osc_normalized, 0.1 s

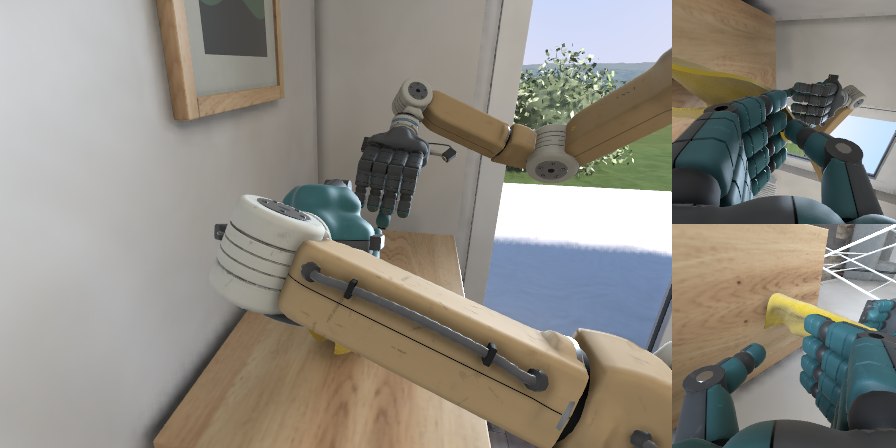R 564 -258 1160, 14 68 -72, 1 72 69, 47, tips 0 -38 181, 43 35 184, 14 35 184, -14 35 184, -43 35 184. L 601 -35 1205, -5 -95 -32, 2 -32 95, 0, tips 0 15 181, 43 -7 184, 14 -7 184, -14 -7 184, -43 -7 184. Camera 506 472 1423, 19 -91 -38, -98 -20 0

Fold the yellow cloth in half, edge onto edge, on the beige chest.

[-0.016, 0.017, -0.034, 0.096, 0.168, -0.130, 0.39, 0.000, 0.000, 0.000, 0.000, 0.000, 0.000, 0.000, 0.000, 0.000, 0.000, 0.000, 0.000, 0.000, 0.000, 0.000, -0.012, 0.033, 0.034, 0.024, -0.145, -0.070, 1.00, 0.000, 0.000, 0.000, 0.000, 0.000, 0.000, 0.000, 0.000, 0.000, 0.000, 0.000, 0.000, 0.000, 0.000, 0.000]
